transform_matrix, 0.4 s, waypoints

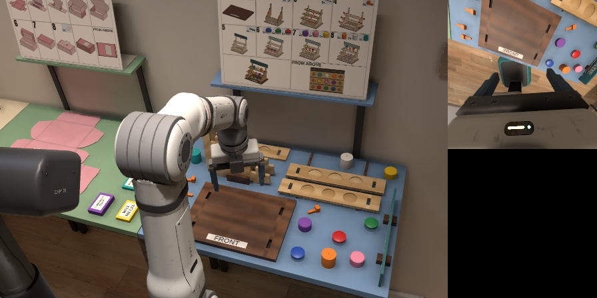R 413 -126 246, 0 0 -100, 3 -100 0, 103. Base. Camera -419 -141 1090, 75 4 -66, -4 -99 -11
matrix: 1.000 0.026 0.001 0.413 0.026 -1.000 -0.003 -0.126 0.001 0.003 -1.000 0.246; gripper: 0.103
base: 0.000 0.000 0.000

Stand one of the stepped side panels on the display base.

matrix: 0.939 0.344 0.004 0.482 0.344 -0.939 -0.002 -0.126 0.003 0.004 -1.000 0.241; gripper: 0.045
base: -0.001 0.000 0.000
